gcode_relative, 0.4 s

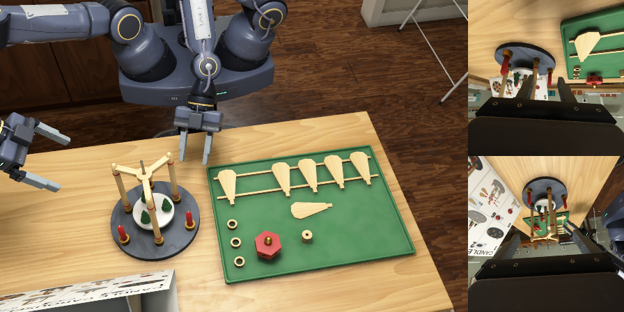R 537 -333 256, 9 70 -70, -99 12 -1, 110. L 462 -51 111, 66 -25 -71, 35 94 0, 48. Base. Camera 1182 -77 1082, -59 10 -80, 16 99 1

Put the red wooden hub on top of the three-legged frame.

T2 G91 G1 X30.6 Y63.1 Z4.8 A-0.1 B0.1 C7.6 S60.8
